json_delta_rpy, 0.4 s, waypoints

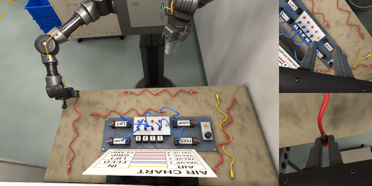R 415 -533 74, -40 -3 -92, 8 -100 0, 12. L 420 107 498, 11 -21 -97, -58 78 -23, 30. Base. Camera 948 51 1048, -49 -12 -87, -5 99 -11

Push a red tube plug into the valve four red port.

{"right": {"position": {"x": -125.6, "y": 42.4, "z": 47.0}, "rotation": {"roll": 16.9, "pitch": -11.3, "yaw": 15.7}, "grip": 0.00}, "left": {"position": {"x": -0.3, "y": 0.0, "z": 0.2}}, "base": {"forward": -0.1, "left": 0.0, "turn_left": 0.0}}
